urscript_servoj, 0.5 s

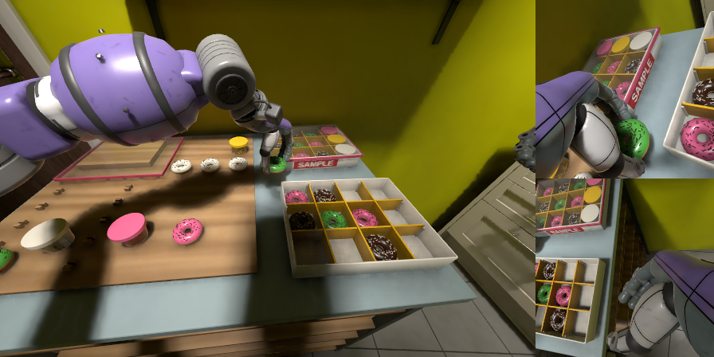R joints 132 84 -65 75 -63 111 -149, 411 -440 181, -41 68 -61, 81 -3 -59, 39, tips 15 20 124, 21 74 125, 4 74 125, -12 75 122. L joints 133 25 -83 100 75 -67 36, 565 -48 80, 0 0 -100, -75 66 0, 50, tips 15 -14 124, 24 -78 126, 7 -79 125, -10 -42 59. Torso joints 234. Base. Camera 221 -6 324, 76 -5 -65, -7 -100 0
servoj([2.3096, 1.4724, -1.1324, 1.3063, -1.0920, 1.9348, -2.5928]) # right
rq_move(151) # right
set_thumb([0.015, 0.020, 0.124]) # right
set_index([0.021, 0.074, 0.125]) # right
set_middle([0.004, 0.074, 0.125]) # right
set_ring([-0.012, 0.075, 0.122]) # right
servoj([2.3187, 0.4415, -1.4503, 1.7376, 1.3049, -1.1774, 0.6357]) # left
rq_move(123) # left
set_thumb([0.015, -0.014, 0.124]) # left
set_index([0.024, -0.078, 0.126]) # left
set_middle([0.007, -0.079, 0.125]) # left
set_ring([-0.010, -0.042, 0.059]) # left
set_torso([0.234])
set_base([0.000, 0.000, 0.0000])

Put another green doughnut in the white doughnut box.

servoj([2.3122, 1.4714, -1.1308, 1.3051, -1.0924, 1.9373, -2.5914]) # right
set_thumb([0.015, 0.020, 0.125]) # right
servoj([2.3067, 0.3332, -1.4332, 1.6540, 1.4276, -1.1181, 0.3766]) # left
rq_move(163) # left
set_thumb([0.016, -0.020, 0.124]) # left
set_index([0.024, -0.076, 0.125]) # left
set_middle([0.006, -0.075, 0.125]) # left
set_torso([0.233])
